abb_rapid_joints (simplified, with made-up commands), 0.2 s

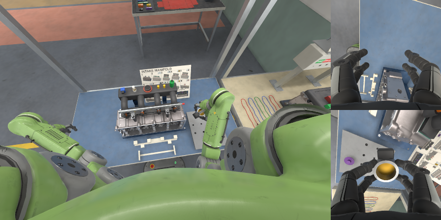R joints 20 -20 21 122 128 146 80, 381 -279 267, 23 2 -97, 89 41 22, 37, tips 20 -25 145, 18 27 146, -18 26 145, -18 -25 145. L joints 52 -11 53 66 128 138 -93, 336 517 237, 0 -1 -100, 98 18 0, 84, tips 18 50 146, 18 -50 147, -18 -50 147, -18 50 147. Torso joints 830. Base. Camera 94 -8 936, 45 -6 -89, -14 -99 0
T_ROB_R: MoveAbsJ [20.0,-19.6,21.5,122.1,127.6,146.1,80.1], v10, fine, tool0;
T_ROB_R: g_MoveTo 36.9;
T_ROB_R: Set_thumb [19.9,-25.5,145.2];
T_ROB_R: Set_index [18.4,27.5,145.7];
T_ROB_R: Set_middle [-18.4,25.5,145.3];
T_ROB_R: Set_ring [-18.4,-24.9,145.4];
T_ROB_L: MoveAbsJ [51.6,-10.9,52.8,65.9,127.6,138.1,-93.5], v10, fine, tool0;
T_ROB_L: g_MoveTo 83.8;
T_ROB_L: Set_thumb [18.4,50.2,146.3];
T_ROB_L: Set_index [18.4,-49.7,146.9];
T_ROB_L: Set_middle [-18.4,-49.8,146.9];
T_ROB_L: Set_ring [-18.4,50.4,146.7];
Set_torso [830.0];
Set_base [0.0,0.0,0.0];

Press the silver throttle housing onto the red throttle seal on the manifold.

T_ROB_R: MoveAbsJ [14.3,-19.8,36.0,115.4,116.0,160.2,67.2], v400, fine, tool0;
T_ROB_R: g_MoveTo 22.4;
T_ROB_R: Set_thumb [18.6,3.8,131.6];
T_ROB_R: Set_index [19.4,-17.0,122.3];
T_ROB_R: Set_middle [-17.4,-16.4,124.3];
T_ROB_R: Set_ring [-17.4,16.7,123.1];
T_ROB_L: g_MoveTo 84.3;
T_ROB_L: Set_thumb [18.4,50.0,146.3];
T_ROB_L: Set_index [18.4,-50.0,146.9];
T_ROB_L: Set_middle [-18.4,-50.1,146.9];
T_ROB_L: Set_ring [-18.4,50.5,146.7];
